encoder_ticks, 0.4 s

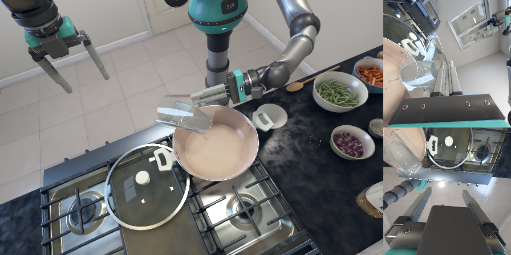R joints -1 117 7 74 115 -103 -12, 297 -515 392, -1 0 -100, 0 -100 0, 80. L joints 63 4 -69 73 -52 46 -5, 376 -272 273, -25 -96 -15, -44 -3 90, 5. Torso joints 380. Camera 733 -397 720, -52 14 -84, 40 91 -9
2042,3379,2131,2885,3352,871,1916,80,2759,2089,1260,2874,1451,2569,1996,5,380

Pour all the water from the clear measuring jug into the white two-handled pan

2043,3378,2131,2887,3352,870,1917,80,2691,2068,1317,2796,1514,2631,1912,0,380
